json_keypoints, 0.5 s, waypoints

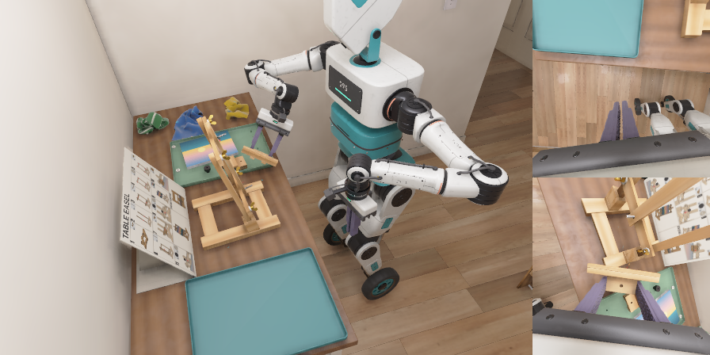R 447 -86 130, 50 1 -86, 73 -54 42, 63. L 331 366 109, 0 0 -100, 5 -100 0, 6. Base. Camera 794 951 1042, -24 -69 -69, -91 40 -9
{"right": {"points": [386.0, -87.1, 234.0, 416.2, -63.4, 112.9, 477.0, -108.4, 148.0]}, "left": {"points": [331.0, 365.5, 229.2, 331.7, 352.6, 109.1, 330.3, 378.6, 109.2]}, "base": [0.0, 0.0, 0.000]}

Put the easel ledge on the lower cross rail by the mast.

{"right": {"points": [373.3, -27.8, 214.8, 451.2, -1.4, 119.5, 474.9, -66.8, 151.4]}, "left": {"points": [331.0, 365.6, 229.1, 331.8, 351.7, 109.1, 330.3, 379.7, 109.1]}}
